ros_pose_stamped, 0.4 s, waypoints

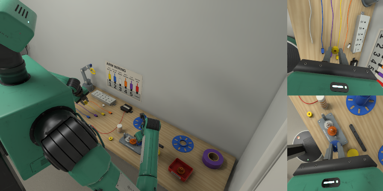R 514 -113 100, 9 39 -91, 97 -22 0, 16. L 479 400 109, 38 14 -92, 93 -1 38, 25. Base. Camera -59 -610 970, 61 53 -59, 68 -73 5
right_pose: {position: {x: 0.5140, y: -0.1128, z: 0.0999}, orientation: {x: -0.765, y: -0.610, z: -0.162, w: 0.129}}
right_gripper: {position: 0.0157}
left_pose: {position: {x: 0.4790, y: 0.3996, z: 0.1090}, orientation: {x: 0.684, y: 0.700, z: 0.186, w: 0.087}}
left_gripper: {position: 0.0247}
base: {forward: 0.0000, left: 0.0000, turn_left: 0.000}

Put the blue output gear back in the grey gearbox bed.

right_pose: {position: {x: 0.5257, y: -0.0799, z: 0.0860}, orientation: {x: -0.765, y: -0.610, z: -0.164, w: 0.128}}
right_gripper: {position: 0.0070}
left_pose: {position: {x: 0.4788, y: 0.3999, z: 0.1085}, orientation: {x: 0.684, y: 0.700, z: 0.186, w: 0.087}}
left_gripper: {position: 0.0122}
base: {forward: -0.0001, left: 0.0000, turn_left: 0.000}
